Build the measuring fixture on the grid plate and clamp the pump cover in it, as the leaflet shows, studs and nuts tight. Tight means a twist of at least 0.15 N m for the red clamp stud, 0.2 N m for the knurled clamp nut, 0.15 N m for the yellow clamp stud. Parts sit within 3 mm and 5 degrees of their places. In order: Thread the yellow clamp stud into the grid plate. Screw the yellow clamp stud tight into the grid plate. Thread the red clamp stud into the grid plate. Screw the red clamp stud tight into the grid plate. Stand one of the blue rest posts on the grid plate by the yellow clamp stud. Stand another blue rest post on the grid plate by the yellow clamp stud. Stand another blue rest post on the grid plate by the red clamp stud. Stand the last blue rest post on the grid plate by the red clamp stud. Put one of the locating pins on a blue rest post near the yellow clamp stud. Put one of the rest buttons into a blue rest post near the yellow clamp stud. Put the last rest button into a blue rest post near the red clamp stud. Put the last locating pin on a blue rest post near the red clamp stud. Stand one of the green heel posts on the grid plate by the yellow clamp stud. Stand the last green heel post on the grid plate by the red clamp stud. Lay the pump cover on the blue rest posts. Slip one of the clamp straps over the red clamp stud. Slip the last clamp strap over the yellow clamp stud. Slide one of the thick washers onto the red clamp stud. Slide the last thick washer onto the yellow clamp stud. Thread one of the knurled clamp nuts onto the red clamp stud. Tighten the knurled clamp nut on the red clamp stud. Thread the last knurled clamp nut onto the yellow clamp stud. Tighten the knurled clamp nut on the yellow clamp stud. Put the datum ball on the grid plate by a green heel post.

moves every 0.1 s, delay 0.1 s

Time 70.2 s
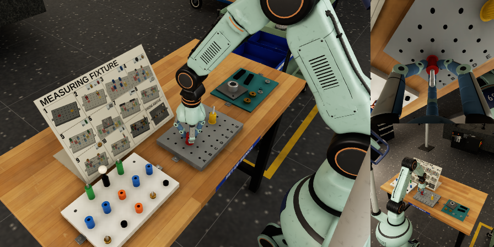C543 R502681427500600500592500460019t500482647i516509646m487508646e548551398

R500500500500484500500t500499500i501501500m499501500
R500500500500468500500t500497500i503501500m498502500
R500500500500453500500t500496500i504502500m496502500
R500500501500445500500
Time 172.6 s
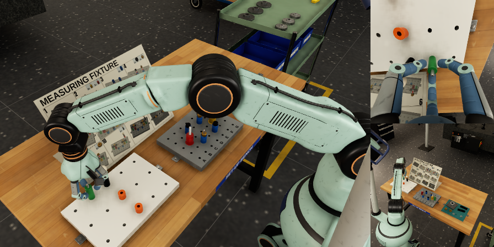C543 R429679373500600500404500472026t500479646i519510646m482510646e511588371

Rt500504500i496498500m504498500
Rt500504500i496498500m504498500
Rm504498500
Ri500501500m500500499
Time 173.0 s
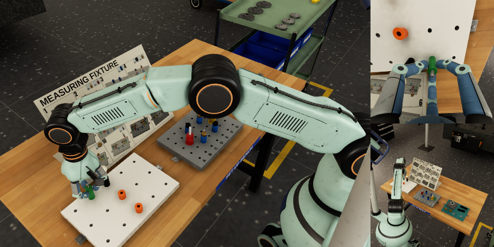C543 R429679373500600500404500472018t500483646i515509646m485508647e511588371

Rt500502499i496498498m504497498
Rt500505497i492495495m509495495
R500499500t500507496i489493494m512493494
R500496500
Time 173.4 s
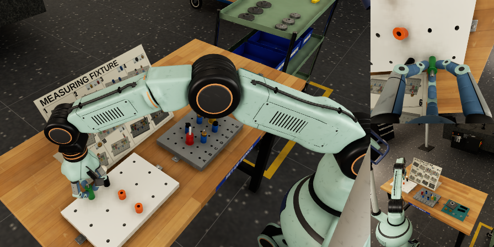C543 R429679373500600500404500472016t500484646i514508646m486508646e511588371

R500491500i490495495m510495495
R500486500
R500480500
R502471501
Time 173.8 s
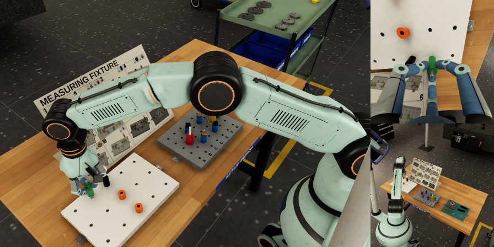C543 R429675373500600500404500472015t500484645i514507646m487507646e511586371

R505462503
R512457508
R519458515500501499500
R529467522500503499500
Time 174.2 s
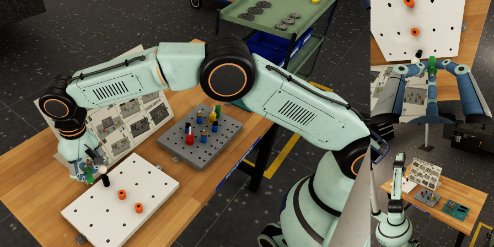C543 R432658375499600500404499472015t500484645i514507646m487507646e516578372

R536480527500505500500
R540491530500507500500
R542499531500509499500
R542504532500510499500
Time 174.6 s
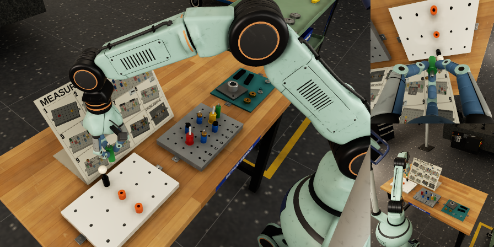C543 R448651387499600500402499480015t500484645i514507646m487507646e529561377

R542506531500510499500
R542507531500510499500
R542507530500509499500
R543508531500509499500
